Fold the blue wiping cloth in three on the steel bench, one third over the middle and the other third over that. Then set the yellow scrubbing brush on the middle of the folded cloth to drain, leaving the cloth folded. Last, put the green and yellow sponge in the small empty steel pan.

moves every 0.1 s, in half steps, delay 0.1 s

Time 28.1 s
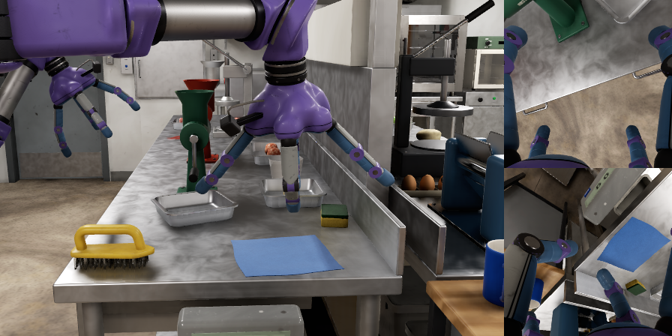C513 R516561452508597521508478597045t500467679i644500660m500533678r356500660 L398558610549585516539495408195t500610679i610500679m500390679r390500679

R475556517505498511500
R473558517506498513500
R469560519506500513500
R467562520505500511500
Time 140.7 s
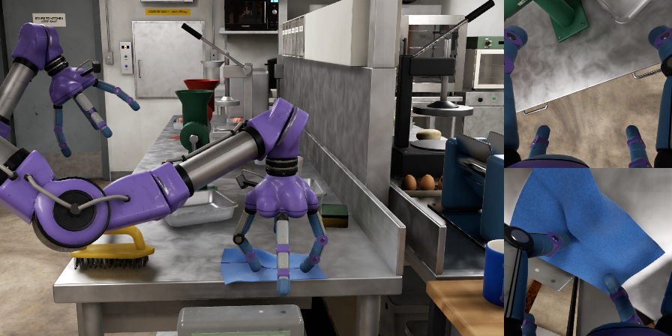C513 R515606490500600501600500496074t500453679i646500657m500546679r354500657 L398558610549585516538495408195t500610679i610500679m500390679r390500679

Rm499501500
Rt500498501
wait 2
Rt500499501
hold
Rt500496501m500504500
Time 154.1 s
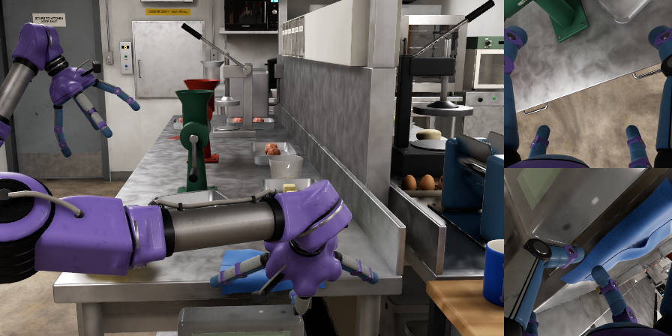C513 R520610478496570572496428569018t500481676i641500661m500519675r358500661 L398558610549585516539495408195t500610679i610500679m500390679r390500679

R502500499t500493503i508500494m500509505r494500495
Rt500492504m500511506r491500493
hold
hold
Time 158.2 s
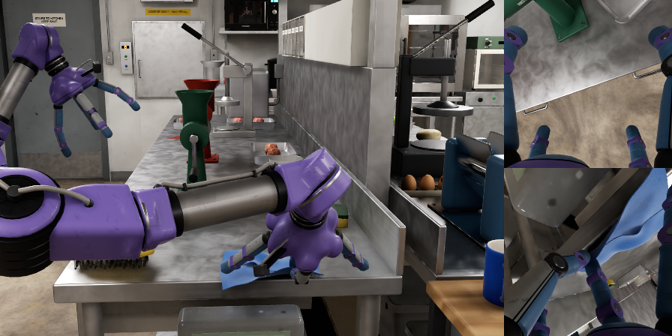C513 R521603481496579562495438579000t500491681i628500672m500506682r374500673 L398558610549586516539495408195t500610679i610500679m500390679r390500679

R500474522463500498500
R499476521463500498500
R499478525463500498500
R499482529462500498500
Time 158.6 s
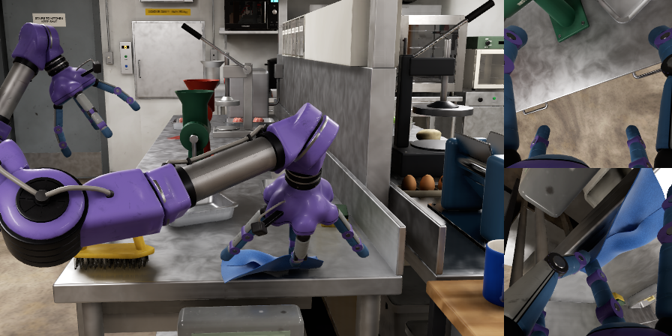C513 R521598485498592539495461592000t500491681i628500672m500506682r372500672 L398558610549586516539495408195t500610679i610500679m500390679r390500679

R498486534462500498500
R499486536462500498500
R498488537463500498500
R498488537463498498500t500515492
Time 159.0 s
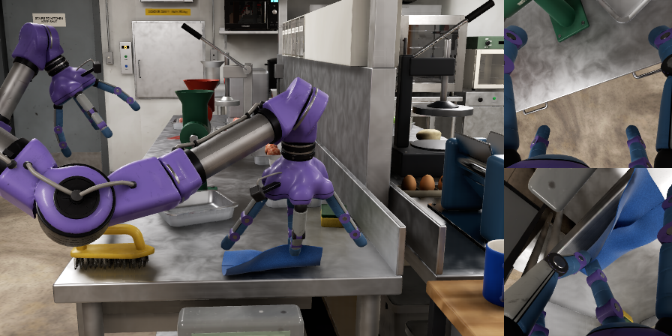C513 R521595489499599517495483598000t500491681i628500672m500506682r372500672 L398558610549586516539495408195t500610679i610500679m500390679r390500679

R497492535462498498500
R498496538462500498500
R497502541463500498500
R497506544465500497500
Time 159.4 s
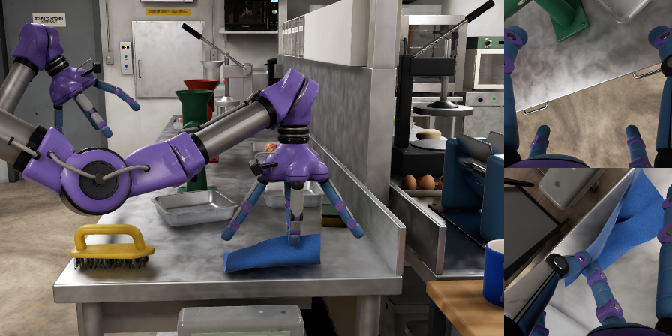C513 R521593495500600491495509599000t500492681i628500672m500507682r372500672 L398558610549586516539495408195t500610679i610500679m500390679r390500679

R495510545466498498500
R497514544468498498500
R497514539471498496500
R497510530477498498500
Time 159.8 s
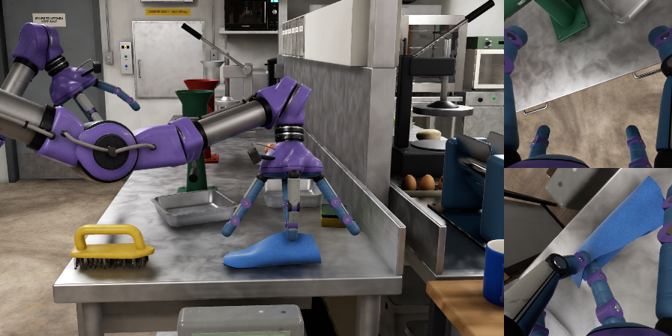C513 R520594503501594466495534594000t500492681i628500672m500507682r372500672 L398558610549586516539495408195t500610679i610500679m500390679r390500679

R497506517
hold
R498502501499500498500
hold
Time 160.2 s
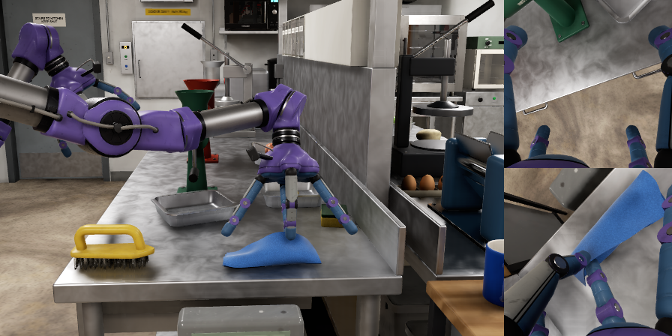C513 R520596508502589454495546589000t500492681i628500672m500507682r372500672 L398558610549586516539495408195t500610679i610500679m500390679r390500679

hold
hold
hold
R500508509502500499500
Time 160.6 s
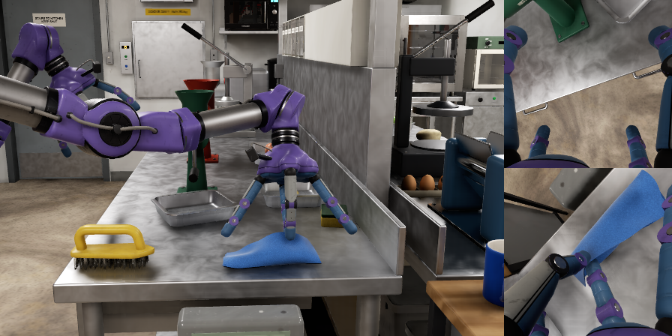C513 R520596508503589454495546589000t500492681i628500672m500507682r372500672 L398558610549585516539495408195t500610679i610500679m500390679r390500679

R501516517
R501520520503498501500
R501520515504498500500
R501522511504500500500
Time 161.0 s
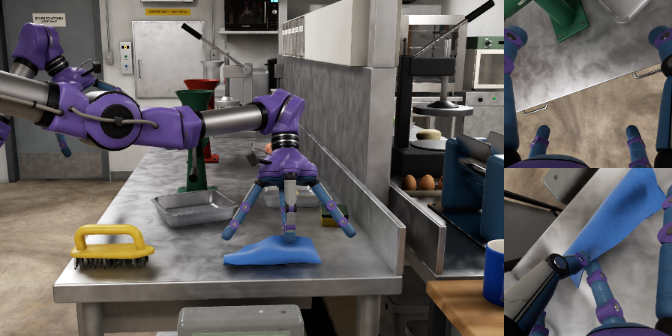C513 R520599511503589455495545589000t500492681i628500672m500507682r372500672 L398558610549586516539495408195t500610679i610500679m500390679r390500679

R499522507
R500512504502500499500
hold
hold
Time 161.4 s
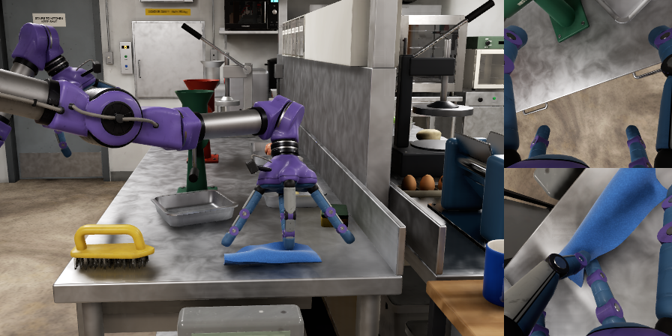C513 R520603512503590457495543590000t500492681i628500672m500507682r372500672 L398558610549585516539495408195t500610679i610500679m500390679r390500679

hold
R499500507502500499500t500514492
R499498512501500497500t500506495i505500496m500488493r495500496
R498496514500500496500t500493498i513500490m500502496r490500493
R499496516t500484499i512500491m500511495r482500486
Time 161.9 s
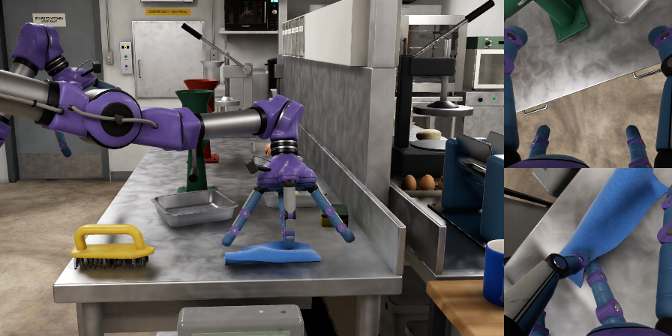C513 R520603513503590457495543590000t500492681i628500672m500507682r372500672 L398558610549585516539495408195t500610679i610500679m500390679r390500679

R498490523504500498500t500483501m500514495
R499478529508500498500t500488500m500520500r491500492
R493472528513502498500t500496500i505500496m500513502r496500497
R492468520515506499500t500500499i505500496
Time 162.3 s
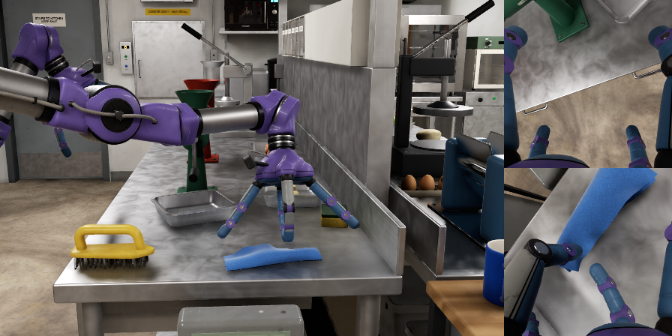C513 R519601518505591459496541591021t500476680i637500665m500516677r356500660 L398558610549586516539495408195t500610679i610500679m500390679r390500679

R488472508519514498500i505500496m500501501
R488474497521522497500i505500495
R486478489523524498500i504500496
R484476485526526499500i504500496
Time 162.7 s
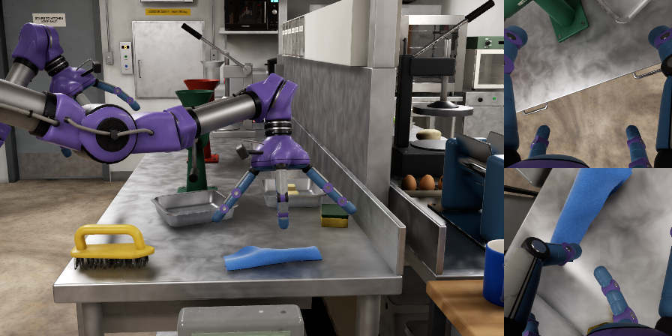C513 R517594521505596472506528596032t500474679i642500661m500526679r355500658 L398558610549585516539495408195t500610679i610500679m500390679r390500679

R482474482525526497500i503500497
R483474484523526498500
R486480485520522499500
R489484487516516501500i503500497
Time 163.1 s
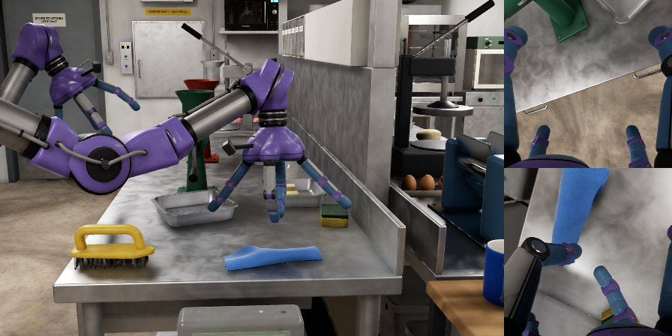C513 R514589519505599487522511597031t500474679i641500662m500526679r355500659 L398558610549585516538495408195t500610679i610500679m500390679r390500679

R493492495508510503500i503500497
R499496498i503500497
R500500500i503500497
R500500500500500500500
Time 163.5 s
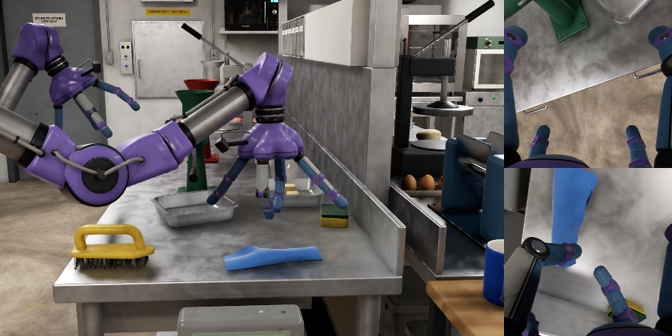C513 R512586518504600496532503595031t500474679i638500664m500526679r355500659 L398558610549585516539495408195t500610679i610500679m500390679r390500679

R500500500i505500496
Ri506500495
hold
Ri505500496
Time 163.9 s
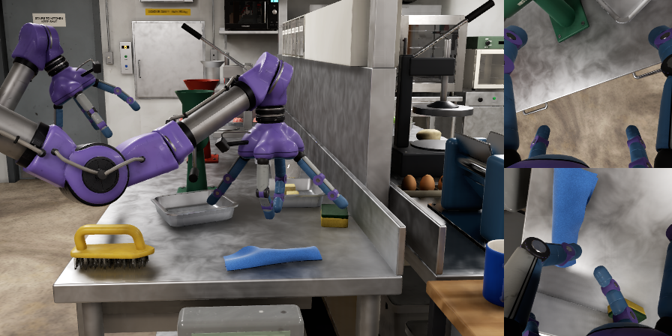C513 R512586518504600496532503595031t500474679i639500663m500526679r355500659 L398558610549585516539495408195t500610679i610500679m500390679r390500679

R494496496505498497500t500492500i505500496m500508500
R483490488515496495500i505500496
R466482479522494496500i503500497
R445474473525492497500
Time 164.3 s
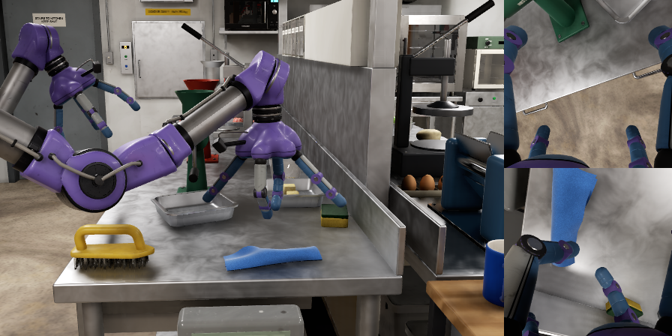C513 R510585517506600501531497595043t500468679i644500660m500531679r355500659 L398558610549585516539495408195t500610679i610500679m500390679r390500679

R426472471523490498500
R413472471521490499500
R405478472516488501500
R399486475513486505500
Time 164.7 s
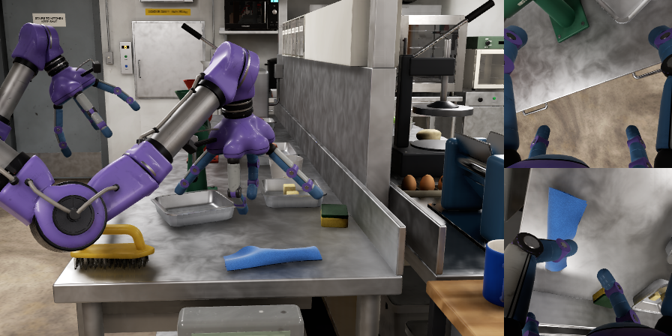C513 R496579512510598518524480595047t500466679i646500658m500533679r355500659 L398558610550585516538495408195t500610679i610500679m500390679r390500679

R396494477511484508500
R393500476506484508500
R391504477504486509500
R391506477504486509500
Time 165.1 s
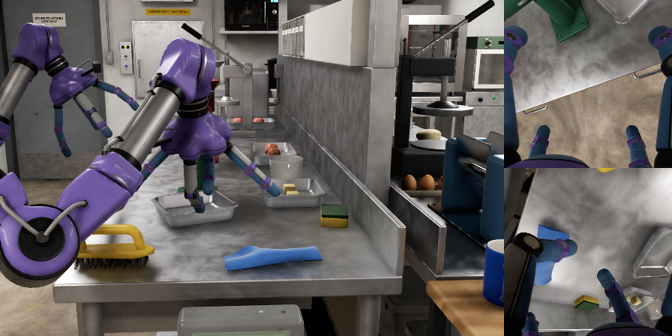C513 R477577508507596526516473595047t500466679i646500658m500533679r355500659 L398558610550585516538495408195t500610679i610500679m500390679r390500679

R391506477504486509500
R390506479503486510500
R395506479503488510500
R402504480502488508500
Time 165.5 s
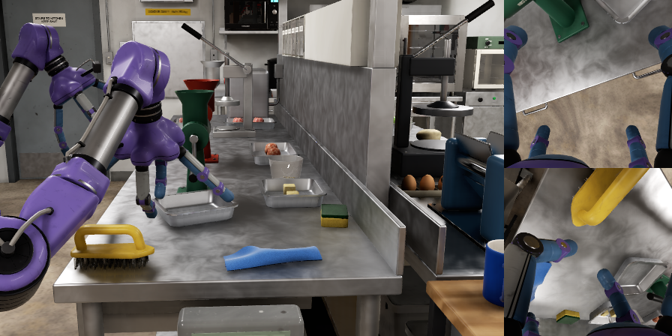C513 R450578503500596529507471595047t500466679i646500658m500533679r355500659 L398558610549585516538495408195t500610679i610500679m500390679r390500679

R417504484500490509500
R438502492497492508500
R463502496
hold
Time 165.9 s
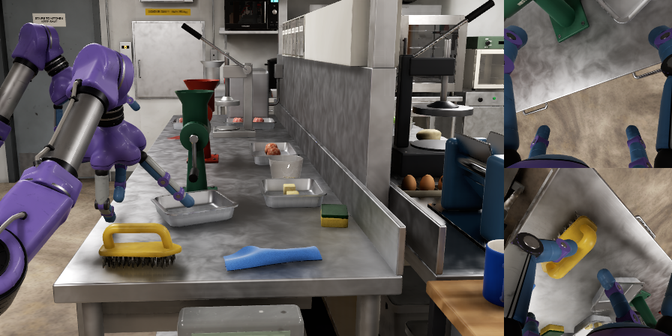C513 R432579500494595529502471596047t500466679i646500658m500533679r355500659 L398558610549585516539495408195t500610679i610500679m500390679r390500679

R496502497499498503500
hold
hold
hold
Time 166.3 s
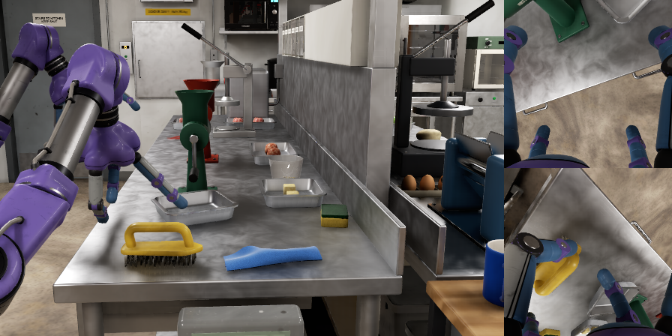C513 R430579499492595529501471596047t500466679i646500658m500533679r355500659 L398558610549585516539495408195t500610679i610500679m500390679r390500679

R520500504
R539502508499502498500
R557504513497502495500
R564506514
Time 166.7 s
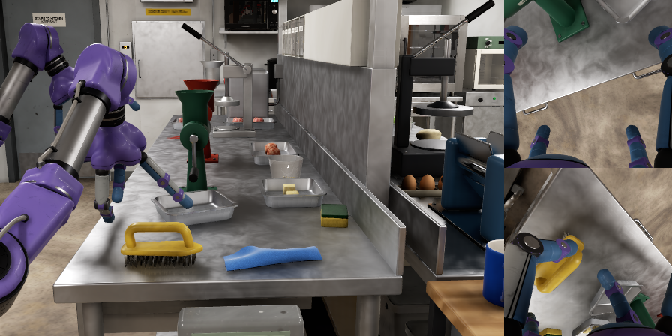C513 R434579500492596528501472596047t500466679i646500658m500533679r355500659 L398558610549585516539495408195t500610679i610500679m500390679r390500679

R566508513499500494500
R561512511499502494500
R547516511
R537518507
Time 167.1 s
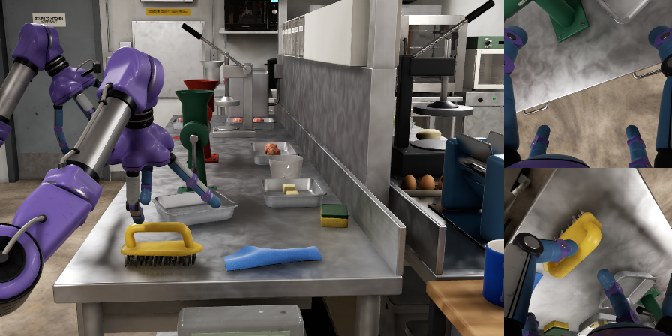C513 R448581503495596527501473596047t500466679i646500658m500534679r355500659 L398558610549585516539495408195t500610679i610500679m500390679r390500679

R520512504
hold
hold
R500500500499500498500
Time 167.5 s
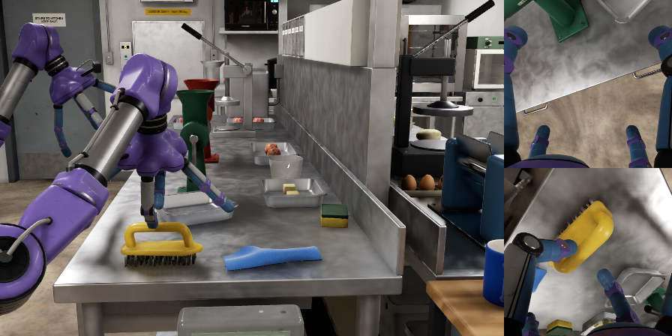C513 R453583504496596527501473596047t500466679i646500658m500534679r355500659 L398558610549585516539495408195t500610679i610500679m500390679r390500679

hold
R500500500
hold
hold
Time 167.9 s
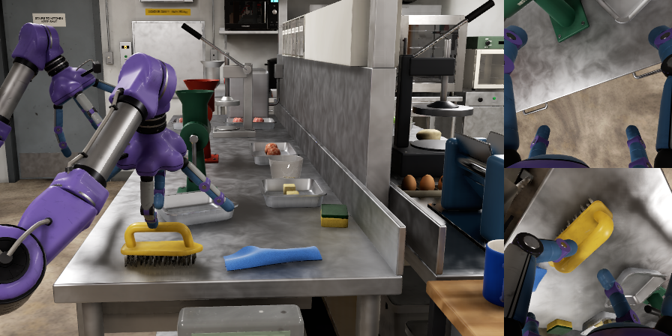C513 R453583504497596527501473596047t500466679i646500658m500534679r355500659 L398558610549585516539495408195t500610679i610500679m500390679r390500679

hold
R501500497
hold
hold
hold
